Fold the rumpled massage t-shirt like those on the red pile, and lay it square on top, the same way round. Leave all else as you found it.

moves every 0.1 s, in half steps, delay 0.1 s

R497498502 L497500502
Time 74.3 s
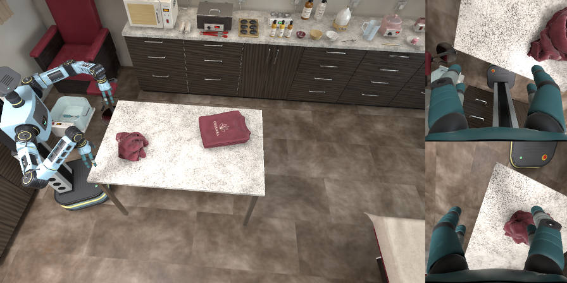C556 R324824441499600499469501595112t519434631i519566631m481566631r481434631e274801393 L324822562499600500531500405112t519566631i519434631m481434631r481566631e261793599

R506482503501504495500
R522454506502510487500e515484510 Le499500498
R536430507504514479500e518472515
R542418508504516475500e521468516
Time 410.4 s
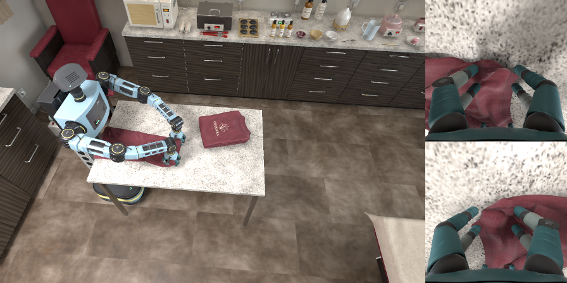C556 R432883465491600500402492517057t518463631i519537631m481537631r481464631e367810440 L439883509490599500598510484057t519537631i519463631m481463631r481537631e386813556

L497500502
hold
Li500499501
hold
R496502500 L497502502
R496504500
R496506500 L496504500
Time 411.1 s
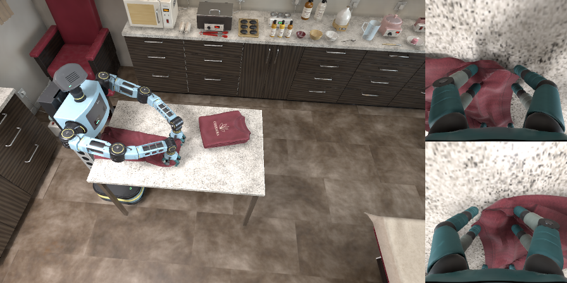C556 R432883465492600500402492517057t518463631i519537631m481537631r481464631e366810440 L439883509490600500598510484059t519537631i519462631m481463631r481537631e385814557

R496506500 L496504500
Rr500499501 L497506502i500501500
R497504499
hold
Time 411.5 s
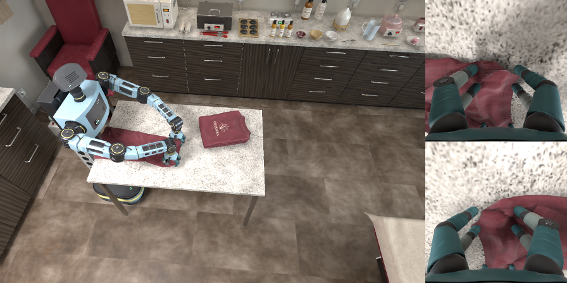C556 R432884465492600500402493517057t518463631i519537631m481537631r481463630e366810440 L439883509491600500598509484059t519537631i519462632m481463631r481537631e385814556

R497504499 L497504502i500501499
Lr500501500
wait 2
R496504500t500501500i500498500m500498500r500502500 Lt500498500i500502500m500502500r500498500
R493504500t500506499i500491499m500491499r500509499 L494504501t500491499i500513498m500513498r500487498
R489504502t500505500i500495500m500495500r500505500 L490504503t500484497i500524495m500525495r500475495
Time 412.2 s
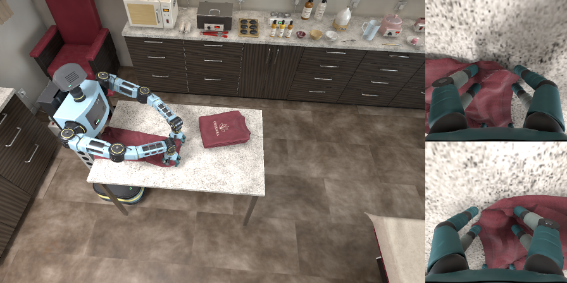C556 R432884465493600500402493517057t518463631i519537631m481537631r481463631e366810440 L439883509491600500598509484058t519537631i519463631m481463631r481537631e385814557

R487502501t500505500i500495500m500495500r500505500 L486504504500500500500t500475494i500535489m500535489r500465489
R485502502t500505500i500495500m500495500r500504501 L486502504t500476493i500532488m500532488r500468488
R485502502500500500500r500504501 L486498504t500484496i500520493m500519493r500481493
R485502502t500505500i500495500m500496500r500504501 L486500504t500496501i500503502m500504501r500496501
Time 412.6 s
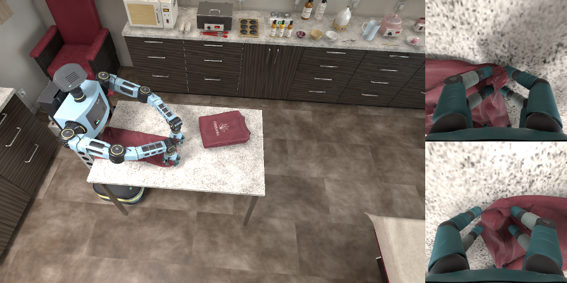C556 R431884465493600500402493517045t518469631i519530631m481530631r481468630e366810438 L438884510491600500598509484006t519515626i519493624m481492624r481509625e386814559

R485502502499500498500t500504500i500496500m500496500r500504500 L486502504500500500500t500503504i500492506m500496504r500503504
R485502502t500504500i500496500m500496500r500510500 L488504503t500500502i500496504m500499503r500500502
R487504501t500504500i500496500m500496500 L488502503499500498500r500499501
R487504501t500510500i500490500m500490500r500511500 L488502503t500495499i500505499m500506499r500493498
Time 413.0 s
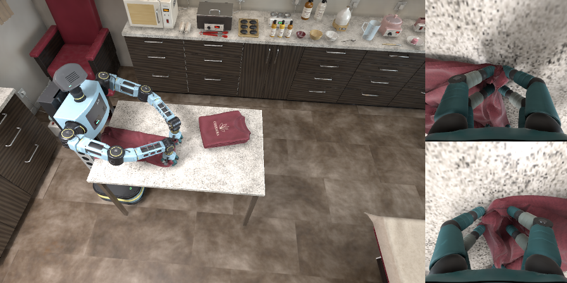C556 R429884466494600500402494517033t518475631i519524631m481525631r481475631e365810434 L436884510492600500598508484008t519514629i519491627m481490628r481511628e386815562

R487502501500500500500t500506499i500491498m500491498r500507498 L488502503t500490497i500513495m500514494r500485494
R485502502t500514495i500479492m500478492r500519492 L488502503t500486494i500518491m500519490r500480490
R487504501t500521491i500468484m500469484r500530485 L488502503501500497500t500484493i500521489m500522487r500476487
R488504503r500527486 L488504503t500484492i500521488m500523486r500476486
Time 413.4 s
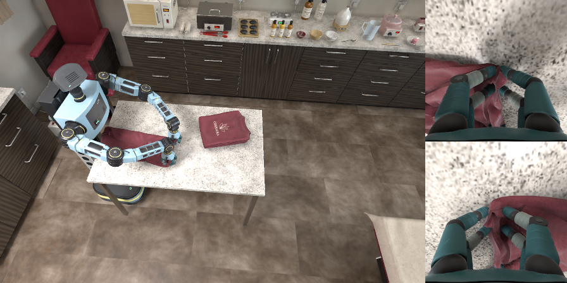C556 R427884466494600499402494517016t518484629i519515629m481515629r481485629e364810432 L434884510492600499598508484001t519511628i519494627m481492628r481509628e386815564

R488502503499500498500t500514494i500480489m500478488 L488504503
R489500502t500514494i500480489r500522488 L488502503t500483492r500476486
R491502501 L492502502
Ri500479489m500478488
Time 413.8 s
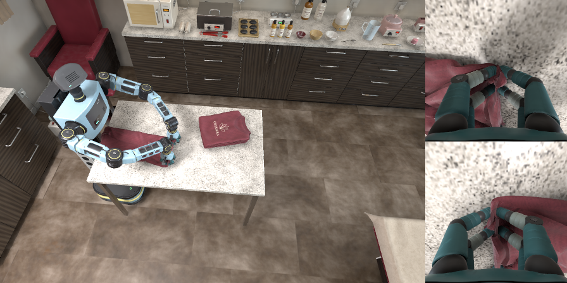C556 R426884466495600499402495517001t518490628i519507626m481508627r481491627e364810430 L433884510494600500599506484001t519511628i519494627m481492628r481508628e386816566

Rt500515493 Li500521488
Ri500479488m500477487r500523487 L498504501
Ri500479488
Rr500524487
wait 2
R491494501501500497500 L494494501498500497500
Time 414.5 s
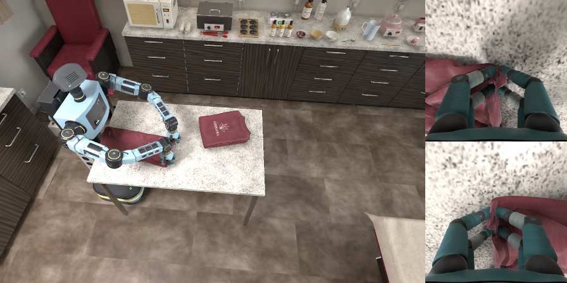C556 R425884466495600499402495517001t518489628i519506627m481508628r481491628e364810430 L432884510493600500598507484001t519511629i519494627m481492628r481508628e386816566

R483484503500500493500 L490484503499500494500
R476472502499500491500 L484472505498500492500
R471462505498500489500 L477462504498500489500m500524486
R468456505498500489500i500478487r500524486 L469454506498500489500r500475485
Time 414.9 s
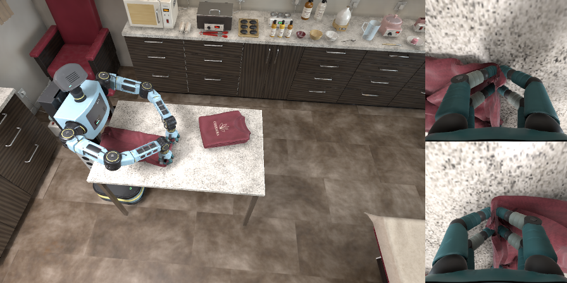C556 R423882467498600499402499517001t518490628i519506627m481508628r481491628e362809426 L431882511497600499599503484001t519511629i519494627m481492628r481508628e386815570

R466452506498500489500t500516493m500476486 L466450508497500488500
R459446505499498487500 L461446509497500488500
R456442505498498485500 L458442508496500486500
R453438507498500485500r500525486 L456438507498500485500
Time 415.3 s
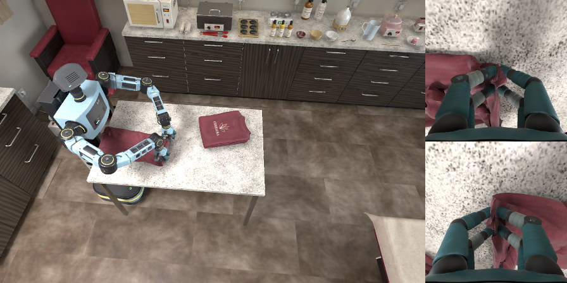C556 R418874467506600498402507517000t518490629i519506627m481508628r481491628e359805419 L426874512505600498599495484001t519511629i519494627m481493628r481509628e387813578

R451438508498500485500t500516492 L453436507498500485500
R449436509498500485500i500477487 L451434508497500483500
R449434509497500483500t500517492r500525485 L449432509497500483500
R448432510497500483500 L448432510497500483500
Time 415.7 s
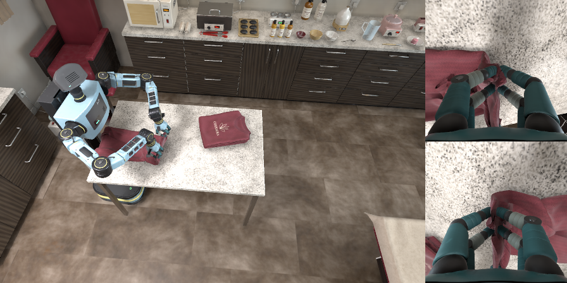C556 R410863468516599497403517517000t518490629i519506627m481508628r481491629e355800411 L418863513515599496598485484000t519511629i519495627m481493628r481509628e386809586

R446430511497500483500i500477486m500475485 L446432511497500483500
R445432509497500483500 L445432509497500483500
R445432509497500483500r500526485 L445432509497500483500
R445432509497500483500 L445432509499500482500
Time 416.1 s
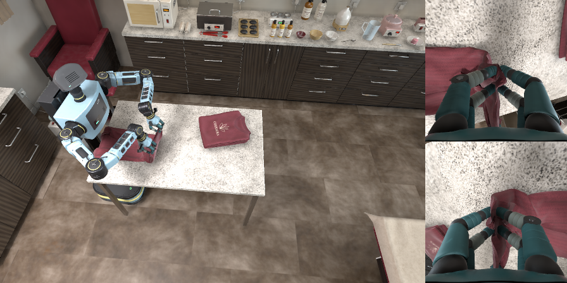C556 R402852470527596495405527516000t518490629i519506628m481508628r481491629e350796406 L410851514525597494595474485000t519511629i519495627m481493628r481509628e385805591

R446432511497500483500 L447432508500500484500
R447436508497500483500t500518491r500526484 L449434509498500485500
R448440507496500486500e488470491 L449438509498500485500
R451444508496500486500e490466494 L452442509498500485500
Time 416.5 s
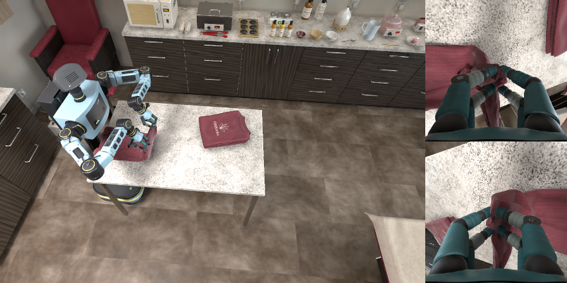C556 R392839471538592494409538516000t518490629i519506628m481508628r481491629e346790402 L400839516536593492592464485000t519511629i519495627m481493628r481509628e385800594

R454448508497500488500e493468500 L452446509499500487500e501460502
R458452508497500488500e495476499 L457450509497500488500e499448503
R462456506498500489500e495480499 L463454508498500489500e498442504
R468462505498500492500 L468462505499500491500e497444499
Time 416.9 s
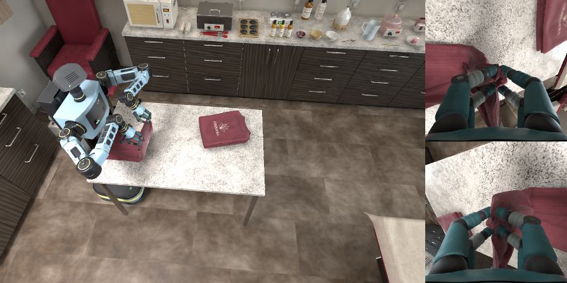C556 R385831472545589492412545515000t518490629i519506628m481508628r481491629e345786402 L393830518543590491589456486000t519511629i519495627m481493628r481509628e385793594

R472468504498500492500 L474468503500500493500e498456497
R482480501 L483480503e498472497
R489490502
hold
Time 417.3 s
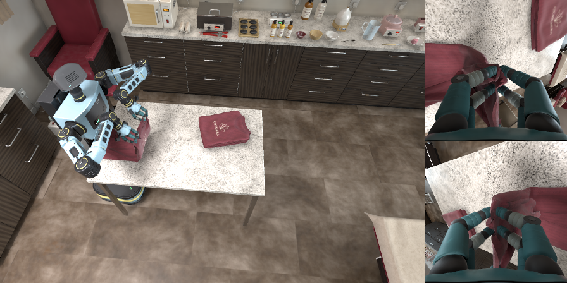C556 R382827473548587492414549515000t518490629i519506628m481508628r481491629e345783402 L390826518546588491587453486000t519511629i519495627m481493628r481509628e385787594

hold
hold
hold
R498498501
